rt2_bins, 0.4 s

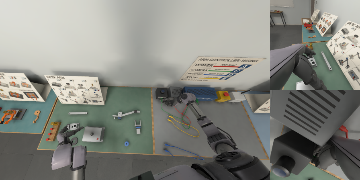R 392 -351 844, 41 88 -23, -13 -19 -97, 3, tips 13 37 123, 21 56 126, 5 56 125, -12 43 56, -28 40 50. L 364 371 992, 54 -28 -79, -28 -95 15, 96, tips 15 12 123, 26 -105 124, 5 -106 125, -16 -106 122, -40 -102 103. Base. Head -18 65. Camera 216 -18 1655, 40 -13 -91, -31 -95 0

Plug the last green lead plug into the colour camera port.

0 128 128 127 128 128 128 255 128 128 128 128 128 128 128 128 128 128 128 128 128 128 128 128 128 128 128 128 128 0 128 128 128 128 128 128 128 128 128 128 128 128 128 128 128 128 128 128 128 128
